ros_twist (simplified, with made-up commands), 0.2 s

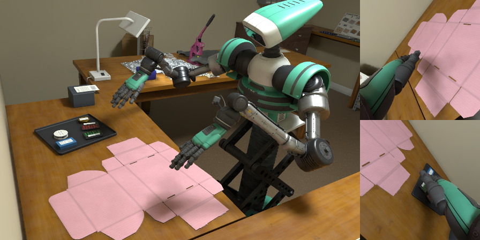R 567 -246 965, -5 -11 -99, 98 21 -7, 28, tips 55 104 75, 26 141 101, 5 153 102, -18 145 97, -40 121 88. L 567 248 964, -5 11 -99, -98 21 7, 28, tips 55 -104 75, 26 -140 101, 4 -154 102, -18 -145 97, -40 -123 85. Base. Camera 1100 870 1525, -51 -73 -46, -84 53 8

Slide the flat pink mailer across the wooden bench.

right_twist: {linear: {x: 0.000, y: 0.000, z: 0.000}, angular: {x: 0.00, y: 0.00, z: 0.00}}
right_gripper: {position: 0.028}
right_thumb: {thumb_x: 0.000, thumb_y: 0.000, thumb_z: 0.000}
right_index: {index_x: 0.000, index_y: 0.000, index_z: 0.000}
right_middle: {middle_x: 0.000, middle_y: 0.000, middle_z: 0.000}
right_ring: {ring_x: 0.000, ring_y: 0.000, ring_z: 0.000}
right_little: {little_x: 0.000, little_y: 0.000, little_z: 0.000}
left_twist: {linear: {x: 0.000, y: 0.000, z: 0.000}, angular: {x: 0.00, y: 0.00, z: 0.00}}
left_gripper: {position: 0.028}
left_thumb: {thumb_x: 0.000, thumb_y: 0.000, thumb_z: 0.000}
left_index: {index_x: 0.000, index_y: 0.000, index_z: 0.000}
left_middle: {middle_x: 0.000, middle_y: 0.000, middle_z: 0.000}
left_ring: {ring_x: 0.000, ring_y: 0.000, ring_z: 0.000}
left_little: {little_x: 0.000, little_y: 0.000, little_z: 0.000}
cmd_vel: {linear: {x: 0.039, y: 0.167}, angular: {z: -0.16}}
